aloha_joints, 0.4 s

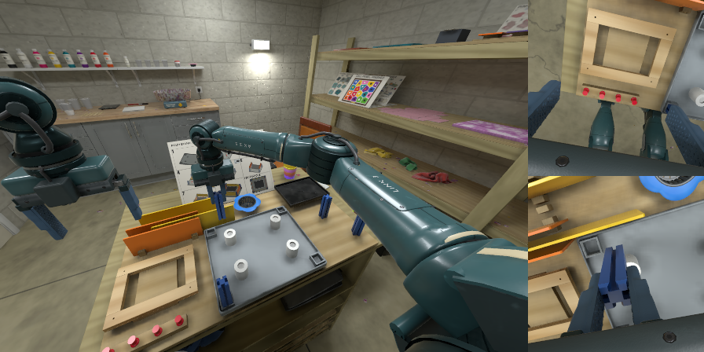R joints 91 14 -87 65 -91 94 53, 561 -69 176, 0 -1 -100, -4 -100 1, 24. L joints 109 40 -92 100 -74 98 -119, 448 161 283, 0 0 -100, 0 -100 0, 110. Torso joints 407. Base. Head -23 33. Camera 111 -34 536, 77 -33 -54, -39 -92 0
[1.907, 0.691, -1.602, 1.743, -1.283, 1.706, -2.074, 1.00, 1.583, 0.247, -1.514, 1.126, -1.588, 1.637, 0.923, 0.21, 0.407, 0.000, 0.000, 0.000, -0.400, 0.573]

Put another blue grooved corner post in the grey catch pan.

[1.907, 0.691, -1.602, 1.743, -1.283, 1.705, -2.073, 1.00, 1.528, 0.154, -1.540, 1.103, -1.622, 1.575, 0.934, 0.09, 0.407, 0.000, 0.000, 0.000, -0.400, 0.573]
